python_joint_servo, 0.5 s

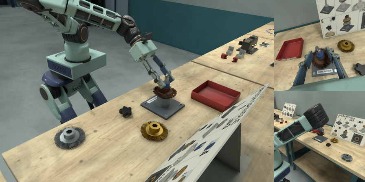R joints 73 56 91 129 -118 51 -94, 602 -54 128, 78 -7 -62, -9 -100 0, 56. Torso joints 286. Base. Camera 884 -724 497, -45 73 -51, 83 55 6
arm.servo_j([1.279, 0.970, 1.592, 2.250, -2.061, 0.898, -1.643])
arm.gripper.move(0.056)
torso.move(0.286)
base.move(0.000, 0.000, 0.000)

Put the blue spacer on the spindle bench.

arm.servo_j([1.277, 0.972, 1.586, 2.251, -2.068, 0.897, -1.639])
arm.gripper.move(0.000)
